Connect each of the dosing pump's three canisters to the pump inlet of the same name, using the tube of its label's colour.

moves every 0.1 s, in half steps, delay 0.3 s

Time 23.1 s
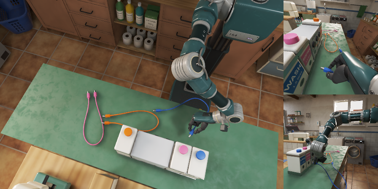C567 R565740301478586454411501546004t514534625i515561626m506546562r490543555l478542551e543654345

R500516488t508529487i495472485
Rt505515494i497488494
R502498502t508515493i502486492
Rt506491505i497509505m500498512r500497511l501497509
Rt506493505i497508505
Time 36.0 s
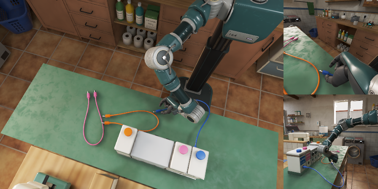C567 R525752337446584489481500598016t515525624i515568626m506543574r490540566l479540559e515665364

R498532500
R502526500
R502518500
hold
hold
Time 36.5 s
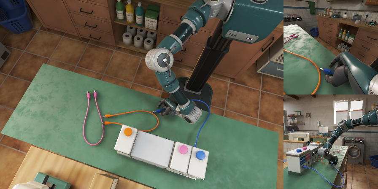C567 R523759337446584489479500598016t515525624i515568626m506543574r490540566l479540559e516669364

Rt500502500i500496499
Rt500504500i500494500
hold
Rt499504500i500496500
Rt499504500i500494500
Rt499504500i500494500
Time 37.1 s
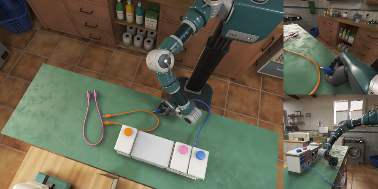C567 R523760337446584488479500598013t516526624i515565625m506543574r490540566l479540559e517670363

Rt499504500i500494500
R502490500t500506498i501491497
R502478498t502522492i504476490m500500498r500501498l500500498
R500466496t504535484i507466481m500500497r500500497
R500462492t503528489i503473487m500500497r500500497l500500497
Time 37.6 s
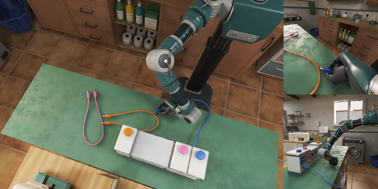C567 R523760337446584489479500598006t515530625i515560627m506543574r490540566l479540559e516669363

R498454484t504519494i499481492m500500497r500500497
R498452474t506518494i501482492m500500497r500500497l501500498
R500468482m500500497r500500497l501501498
R502486492i503483493m500500497r500500497l500501498
hold
